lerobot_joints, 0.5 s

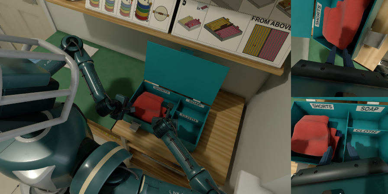R joints 62 69 -83 133 37 -57 48, 434 -207 854, 59 21 -78, 44 -89 9, 46. L joints 92 7 -111 122 45 -90 42, 384 -20 867, 63 -3 -77, -76 -17 -62, 22. Torso joints 346. Base. Camera 7 -378 1679, 48 33 -82, 57 -82 1
{"right_j1.pos": 61.7, "right_j2.pos": 68.9, "right_j3.pos": -83.2, "right_j4.pos": 132.6, "right_j5.pos": 37.2, "right_j6.pos": -56.9, "right_j7.pos": 48.2, "right_grip.pos": 42, "left_j1.pos": 92.5, "left_j2.pos": 6.9, "left_j3.pos": -110.9, "left_j4.pos": 122.2, "left_j5.pos": 45.4, "left_j6.pos": -89.8, "left_j7.pos": 41.7, "left_grip.pos": 20, "t1.pos": 346.1, "forward.pos": 0.0, "left.pos": 0.0, "turn_left.pos": 0.0}

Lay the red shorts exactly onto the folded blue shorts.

{"right_j1.pos": 67.9, "right_j2.pos": 69.9, "right_j3.pos": -80.1, "right_j4.pos": 133.4, "right_j5.pos": 52.4, "right_j6.pos": -64.9, "right_j7.pos": 43.6, "right_grip.pos": 42, "left_j1.pos": 95.3, "left_j2.pos": 13.5, "left_j3.pos": -102.2, "left_j4.pos": 123.1, "left_j5.pos": 60.2, "left_j6.pos": -87.7, "left_j7.pos": 34.6, "left_grip.pos": 20, "t1.pos": 346.0, "forward.pos": 0.0, "left.pos": 0.2, "turn_left.pos": 0.0}
